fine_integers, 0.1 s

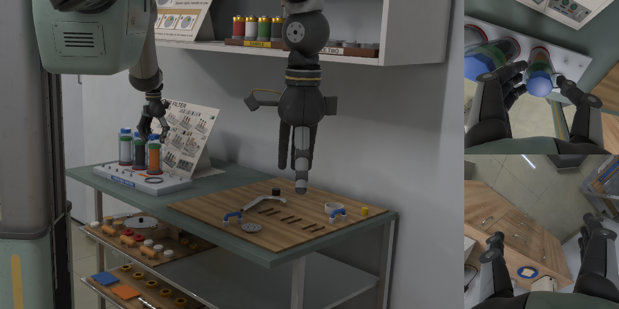R 467 -301 363, 0 0 -100, 0 100 0, 126, tips 0 -75 145, 23 74 147, 0 74 147, -23 74 147. L 19 840 167, 3 0 -100, 88 -48 3, 54, tips 0 33 144, 23 -31 146, 0 -38 147, -23 -31 146. Base. Camera 389 -1231 614, -4 97 -23, 100 4 2
46732,-30071,36273,-9,-31392,33,12610,0,-7532,14508,2303,7367,14673,0,7367,14673,-2303,7367,14672,1870,84050,16730,26911,15890,371,5372,0,3312,14440,2303,-3080,14602,0,-3829,14653,-2303,-3108,14601,0,0,0

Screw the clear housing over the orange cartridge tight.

46734,-30033,36280,-9,-31395,30,12610,0,-7528,14510,2303,7360,14675,0,7360,14675,-2303,7360,14675,1743,84076,16739,29884,8976,417,3864,0,2616,14342,2303,-2928,14602,0,-3075,14605,-2303,-2855,14603,-6,-3,-2
